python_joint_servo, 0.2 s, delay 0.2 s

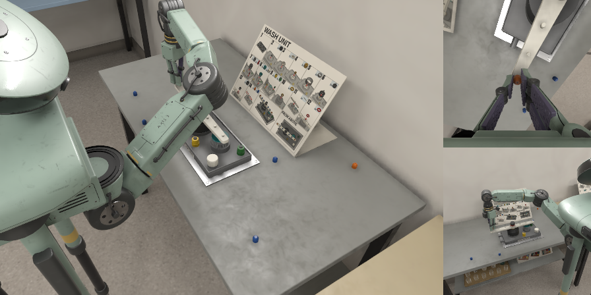R joints -8 115 -90 74 -66 96 150, 614 436 142, -1 1 -100, -91 -41 0, 14. Torso joints 615. Base. Camera 214 -572 824, 36 63 -69, 87 -50 0
arm.servo_j([-0.147, 1.999, -1.573, 1.293, -1.149, 1.674, 2.614])
arm.gripper.move(0.014)
torso.move(0.615)
base.move(0.000, 0.000, 0.000)

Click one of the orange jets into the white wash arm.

arm.servo_j([-0.151, 1.993, -1.585, 1.299, -1.156, 1.671, 2.618])
arm.gripper.move(0.009)
